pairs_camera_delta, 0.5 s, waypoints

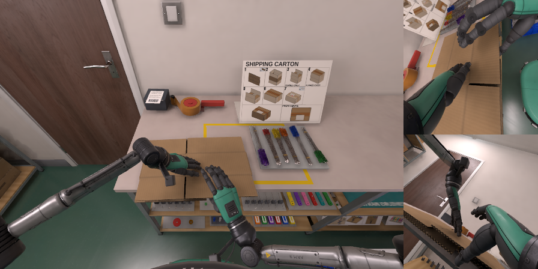R 23 174 577, -41 -28 87, -21 -90 -38, 96, tips 16 -17 121, 21 106 124, 4 107 125, -12 107 122, -28 104 102. L -93 172 627, -17 76 63, -78 29 -56, 30, tips 55 -104 74, 27 -143 96, 5 -155 100, -17 -145 98, -39 -121 88. Base. Head 0 45. Camera 1417, 0 -69 -73

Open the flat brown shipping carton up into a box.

R: position x=+0 y=-14 z=-14 rotation rx=+0.3 ry=+0.0 rz=+0.0 grip=-4 thumb thumb_x=-2 thumb_y=+11 thumb_z=+3 index index_x=+0 index_y=+0 index_z=+0 middle middle_x=+0 middle_y=+0 middle_z=+1 ring ring_x=+0 ring_y=+0 ring_z=+0 little little_x=+0 little_y=+1 little_z=+0 | L: position x=-3 y=+7 z=+1 rotation rx=-1.7 ry=-0.8 rz=+1.3 grip=-15 thumb thumb_x=+0 thumb_y=+0 thumb_z=+0 index index_x=+0 index_y=+0 index_z=+1 middle middle_x=+3 middle_y=+15 middle_z=+14 ring ring_x=+0 ring_y=+1 ring_z=+1 little little_x=-1 little_y=-2 little_z=-3 | base forward=+0 left=+0 turn_left=+0.0
